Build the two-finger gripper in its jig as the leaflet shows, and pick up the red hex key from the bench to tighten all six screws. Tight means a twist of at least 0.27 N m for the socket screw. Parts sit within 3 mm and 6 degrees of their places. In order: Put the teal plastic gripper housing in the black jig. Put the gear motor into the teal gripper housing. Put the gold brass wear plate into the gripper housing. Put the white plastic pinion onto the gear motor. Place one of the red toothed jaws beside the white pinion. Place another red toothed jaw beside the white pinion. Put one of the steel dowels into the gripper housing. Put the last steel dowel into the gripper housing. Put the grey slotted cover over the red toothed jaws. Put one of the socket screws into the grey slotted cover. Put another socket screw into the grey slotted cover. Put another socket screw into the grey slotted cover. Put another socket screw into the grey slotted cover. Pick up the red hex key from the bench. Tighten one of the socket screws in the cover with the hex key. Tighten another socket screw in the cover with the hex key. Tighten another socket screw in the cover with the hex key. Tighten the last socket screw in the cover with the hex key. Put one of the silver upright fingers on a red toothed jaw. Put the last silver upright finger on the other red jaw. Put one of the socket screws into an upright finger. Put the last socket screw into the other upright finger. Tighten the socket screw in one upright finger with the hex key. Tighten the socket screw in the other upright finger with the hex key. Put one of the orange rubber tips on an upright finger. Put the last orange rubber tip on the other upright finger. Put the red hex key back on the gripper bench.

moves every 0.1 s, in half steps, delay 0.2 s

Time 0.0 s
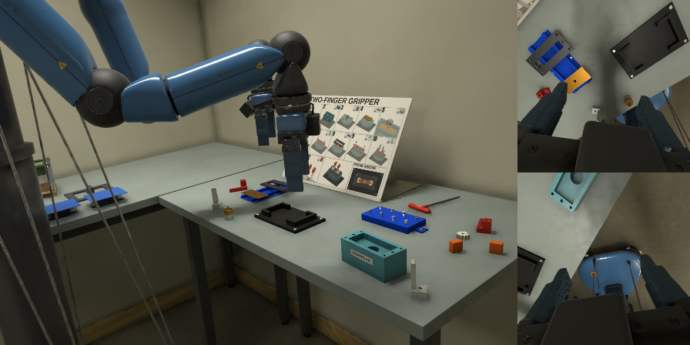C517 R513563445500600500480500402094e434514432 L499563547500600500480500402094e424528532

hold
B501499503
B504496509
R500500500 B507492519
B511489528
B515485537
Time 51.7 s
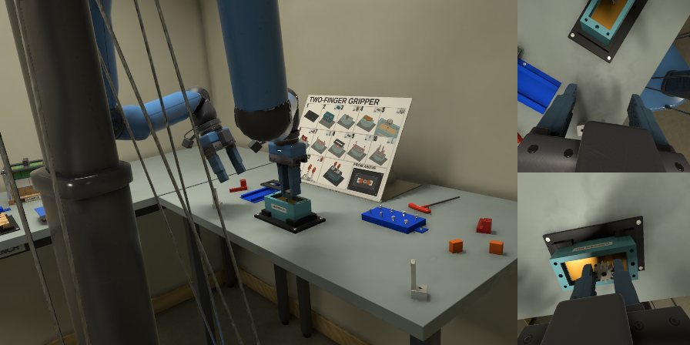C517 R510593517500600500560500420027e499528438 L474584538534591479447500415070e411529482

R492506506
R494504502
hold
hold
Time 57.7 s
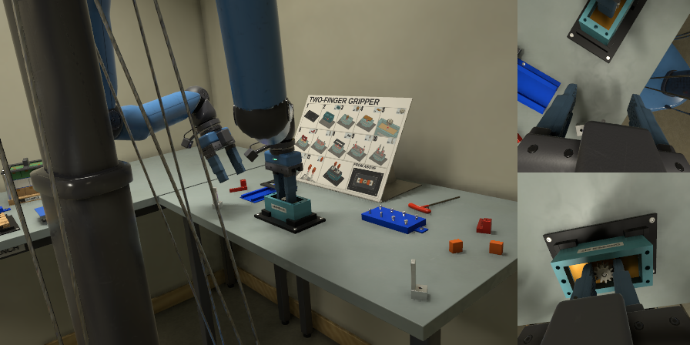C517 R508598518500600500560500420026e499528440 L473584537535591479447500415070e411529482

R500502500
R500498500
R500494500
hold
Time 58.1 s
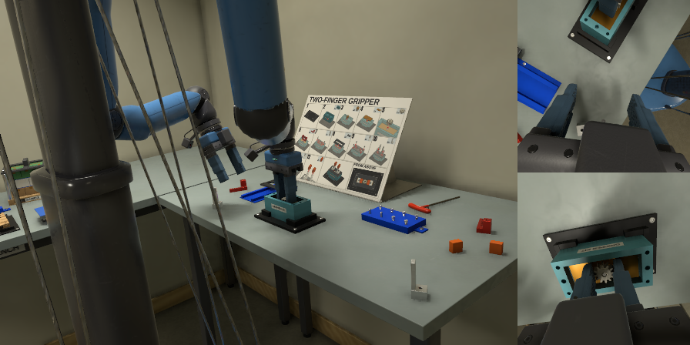C517 R508598518500600500560500420026e499528440 L473584538535591479447500415070e411529482

hold
hold
hold
R500502500
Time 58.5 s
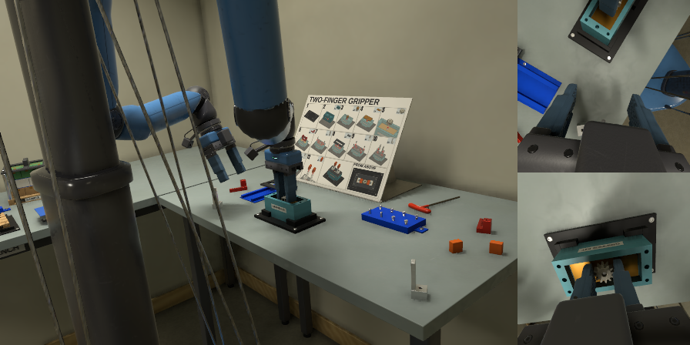C517 R508597518500600500560500420026e499528440 L474584538535591479447500415070e411529482

R500504500
R499504498
hold
R500502500
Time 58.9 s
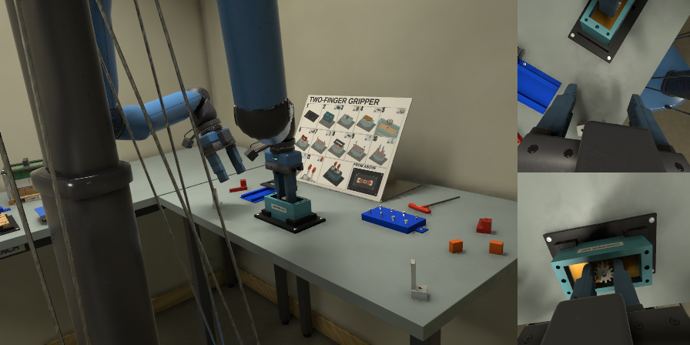C517 R508598518500600500560500420026e499528440 L474584538534591479447500415070e411529482

hold
hold
R500502500500500500514
R500502500500500500506
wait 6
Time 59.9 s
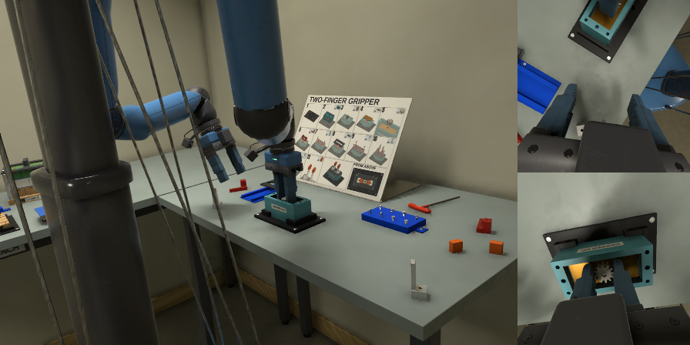C517 R508598518500600500560500420026e499528440 L474584538535591479447500415070e411529482

hold
hold
R500486500 L501500510501496502503
R502474499 L501498523501490504495
R507468496500502500505 L501496536501486507500
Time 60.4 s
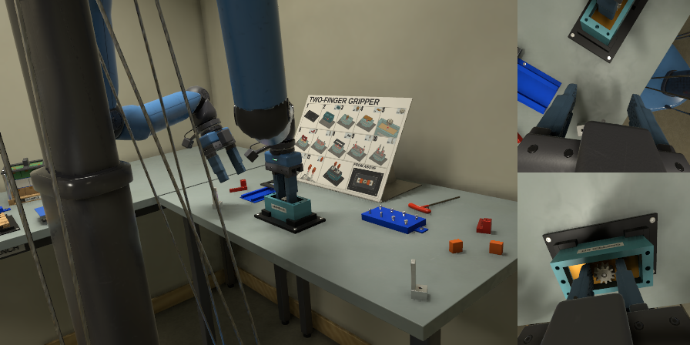C517 R508598518500600500560500420032e499528440 L474584538534591479447500415070e411529482

R515468493500508500500 L503496547502482512490
R527472488500520500500 L503496560502478514500
R538480484500530500500 L502496568502474514483
R546488480500536500497 L502494574503472516500
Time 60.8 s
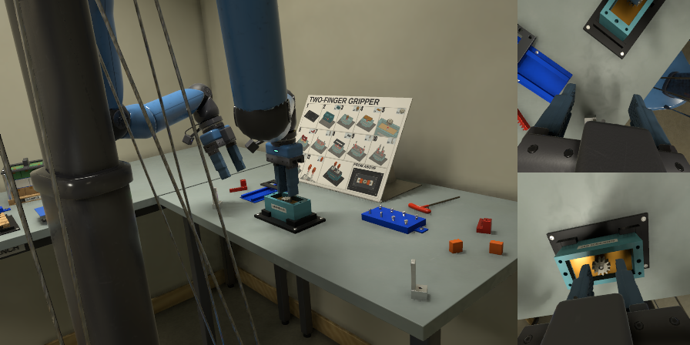C517 R510591517500600500556500417035e499528438 L474583547530594484458498409065e416530489

R549492477500538500500 L502494574503472516496
R549494477500538500500 L502494571504472515500
R547496479500536500500 L501494570504474515495
R547496479500536500500 L501494570503474516500
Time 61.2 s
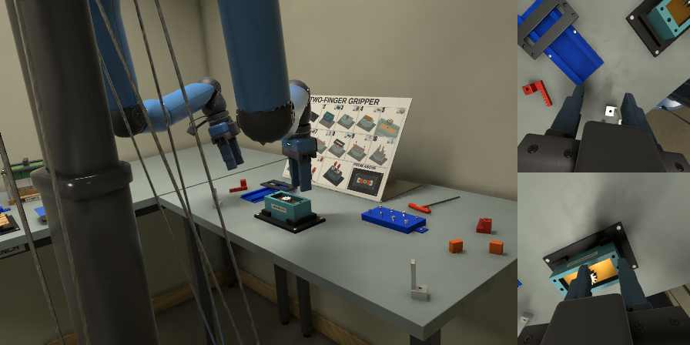C517 R519588513500600500535500406037e500529435 L474582561523597490476496403051e421530498

R550494479499538498500 L502494571503472516495
R550494479499538498500 L500494572503472516500
R549494480500536500500 L501494570503474516497
R547496479500536500500 L500494562504476515500
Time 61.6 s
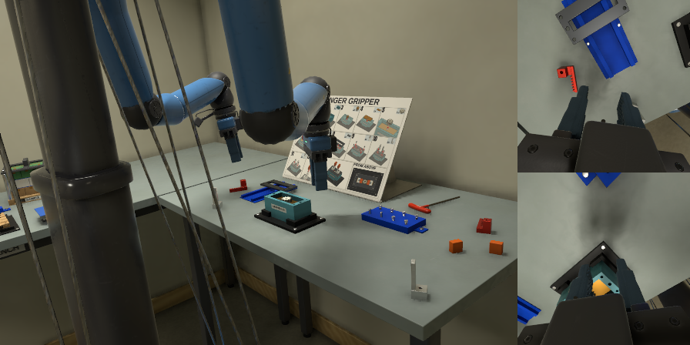C517 R530587508500600500506500400034e502529433 L475581577513599496498496400041e428528510

R549496477500536500500 L501494554505480512500
R549496477500536500500 L501494538502486509500
R549494480499538498500 L502496524502490506500
R550494479499538498500 L500498513
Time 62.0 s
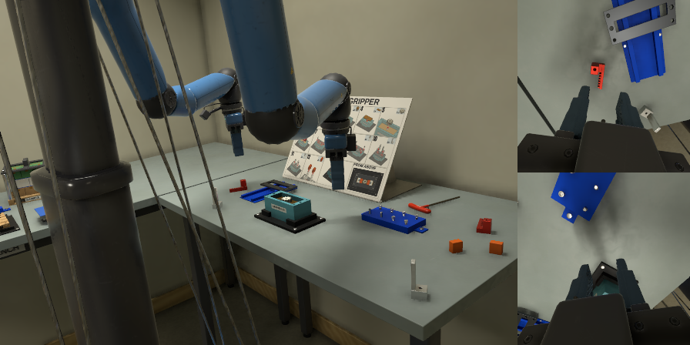C517 R543586503499600501475500403034e504529433 L475580592502600500517499402038e435523524

R550494479500536500500 L500498503500498500503
R549494477500536500500
R549494477499538498500
R550494479499538498500 L500500500
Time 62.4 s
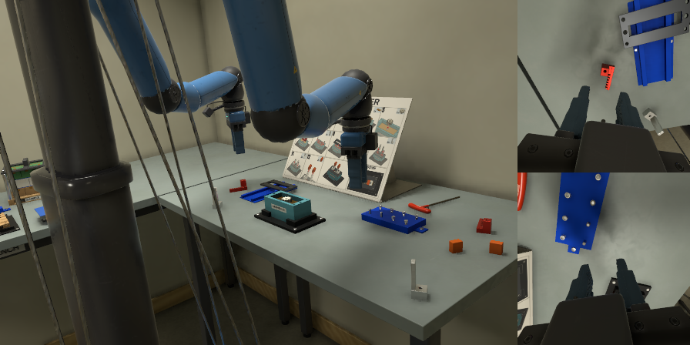C517 R554585498499600501448500415034e507528434 L475579595500600500521500402038e436522525

R550494479500536500500 L500500500500500500503
R549496477500536500500 L500500500500500500495
R547498479500536500500
R549496480499536498500
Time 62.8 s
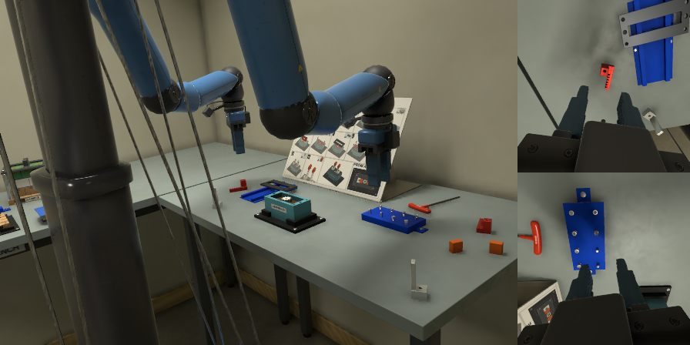C517 R564584494499600501428500431034e510528435 L475579595500600500521500402041e436522525

R549494477499538498500
R549494477500538500500
R550494479500536500504
R550494479499536498500
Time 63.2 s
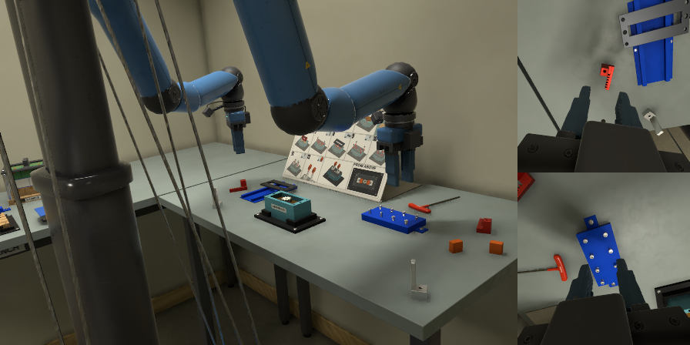C517 R576583489500600500409500457034e517526436 L475580595500600500521500402036e436522525

R550494479500536497500
R549494477502536499500
R549494477500538500497
R549494480500538500500
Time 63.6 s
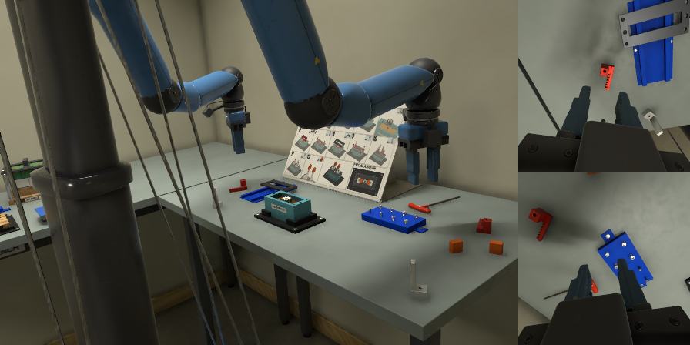C517 R586582484500600500402500481038e521525437 L475580595500600500521500402036e436522525

R549494480500536500500
R547496479500536500500
R549496477499536498500
R550494479499536498500
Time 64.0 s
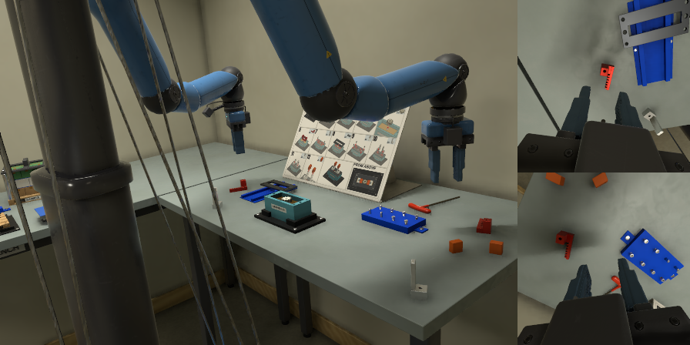C517 R598581479500600501401500513035e530521439 L475580595500600500521500402036e436522525

R547492479500536500500
R541494481500532500500
R537496485500528500500
R528496487500520500500
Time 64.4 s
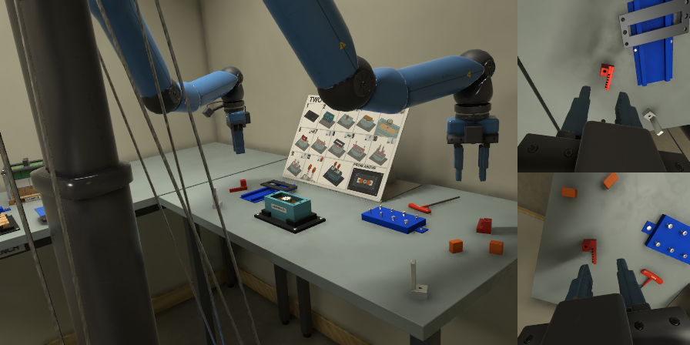C517 R608580475500600500407500537035e536518439 L475580595500600500521500402036e436522525

R516496492499514498500
R507498496
R502500499
hold
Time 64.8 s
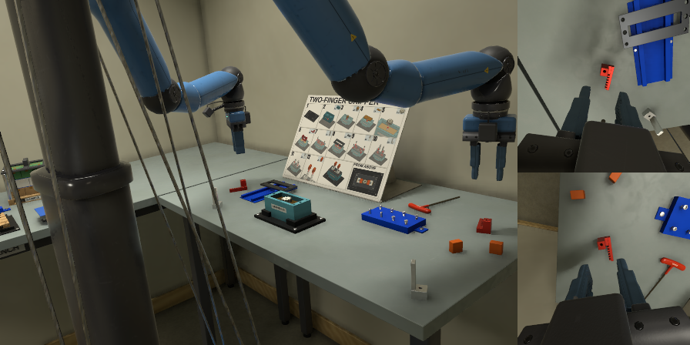C517 R614579472500600500415500552035e541516440 L475580595500600500521500402036e436522525

hold
R500504500 L500504500
R500516500e499518498 L500516500e500518500
R500532500e499536498 L500532500e500536500
R500546500e499544498 L500546500e500544500
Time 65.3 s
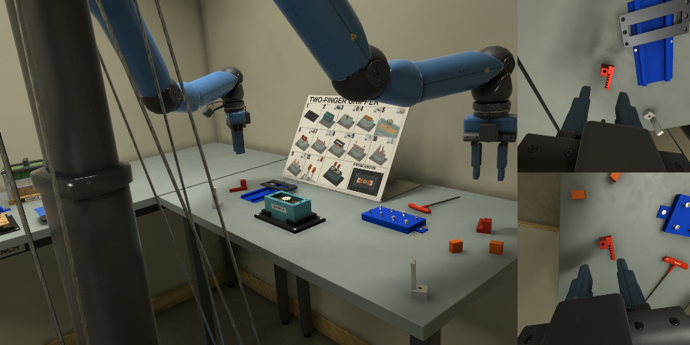C517 R614580472500600500415500553035e542515440 L475580595500600500521500402036e436522525

R500550500e500542500 L500552500e500542500
R500546500e500540500 L500548500e500540500
R500540500e500540500 L499540498e500540500
R500534500e499542498 L499532498e500540500
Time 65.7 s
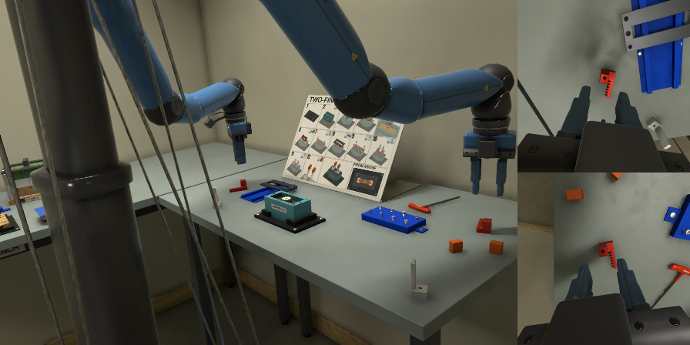C517 R614591472500600500415500553035e542526440 L475591595500600500521500402036e436533525

R499522498e499536498 L499520498e500536500
hold
R500498500
L500500500
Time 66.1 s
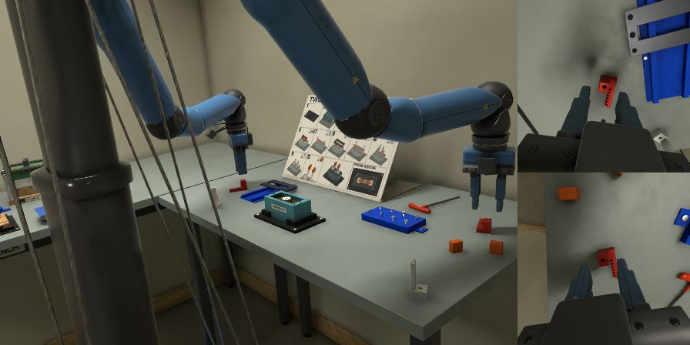C517 R614597472500600500415500553035e541533440 L475597595500600500521500402036e436540525

hold
hold
R500504500 L500504500500500500503
R500510500500500500496 L500508500500500500495
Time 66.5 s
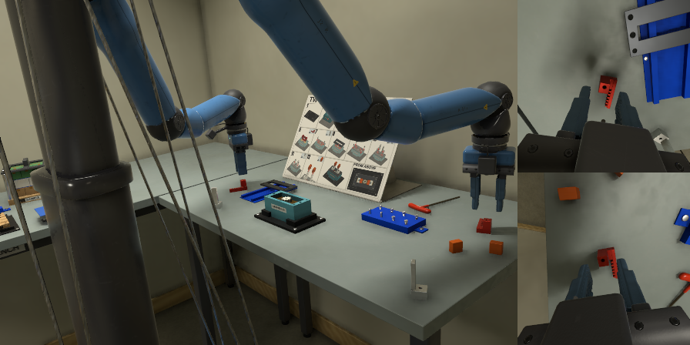C517 R614597472500600500415500553035e542533440 L475597595500600500521500402036e436540525

R500514500 L500514500
R502518499502500499493 L502518499500500500492
R500522500 L502522499
R500522500 L502522499
